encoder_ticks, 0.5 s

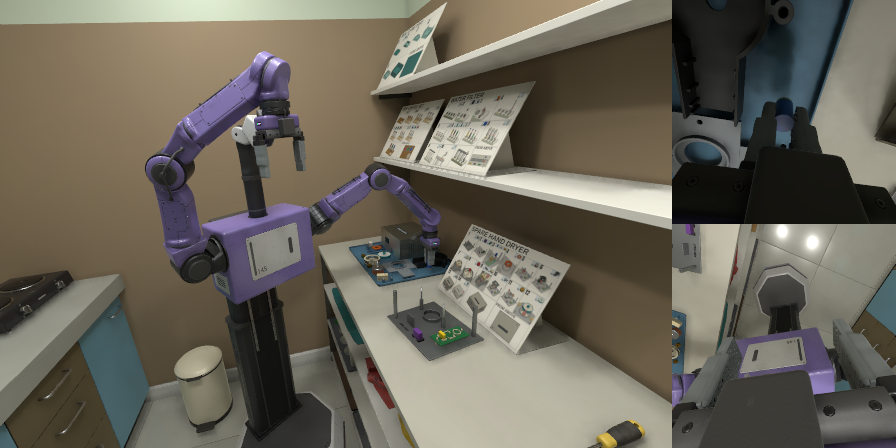R joints 169 8 51 60 59 -164 118, 351 -74 598, 0 0 -100, 0 -100 0, 94. L joints 140 40 -49 83 27 -51 4, 318 682 59, 0 0 -100, 86 -51 0, 18. Torso joints 785. Base. Camera 975 -497 682, -70 65 -30, 70 71 -8
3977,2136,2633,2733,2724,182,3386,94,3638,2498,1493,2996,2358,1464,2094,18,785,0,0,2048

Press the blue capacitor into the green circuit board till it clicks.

3977,2136,2633,2733,2723,183,3386,94,3644,2493,1489,2998,2359,1456,2096,0,785,0,0,2048
